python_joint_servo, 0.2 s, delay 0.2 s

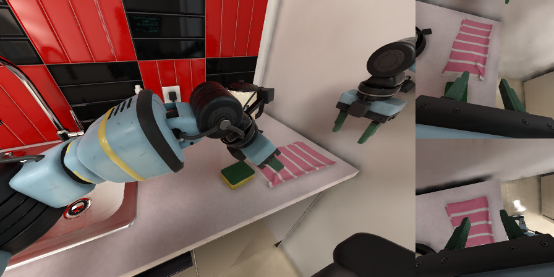R joints 37 117 -4 98 109 -89 94, 403 -574 1008, 0 -13 -99, -100 -4 1, 60. L joints 122 -7 -73 88 -94 62 4, 406 -261 1012, -1 -71 -70, -100 2 -1, 60. Torso joints 330. Camera 221 -31 1247, 76 -29 -58, -35 -94 0
right.servo_j([0.646, 2.039, -0.061, 1.715, 1.902, -1.550, 1.639])
right.gripper.move(0.060)
left.servo_j([2.130, -0.122, -1.278, 1.541, -1.647, 1.074, 0.075])
left.gripper.move(0.060)
torso.move(0.330)

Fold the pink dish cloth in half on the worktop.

finish()
